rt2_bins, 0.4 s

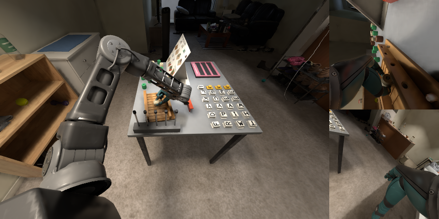R 433 -365 162, 0 0 -100, 100 0 0, 96, tips 15 -12 123, 21 106 124, 4 106 125, -13 107 122. L 390 559 40, -71 21 -67, -29 -96 0, 18, tips 16 -24 124, 15 -68 125, 6 -45 63, -10 -43 55. Base. Head 63 49. Camera 195 70 560, 30 59 -75, 89 -45 0

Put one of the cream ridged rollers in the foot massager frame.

0 128 128 128 128 128 128 0 128 128 128 128 128 128 128 128 128 128 128 128 129 128 126 128 128 128 248 128 128 128 128 128 128 128 128 128 128 128 128 128 128 128 128 128
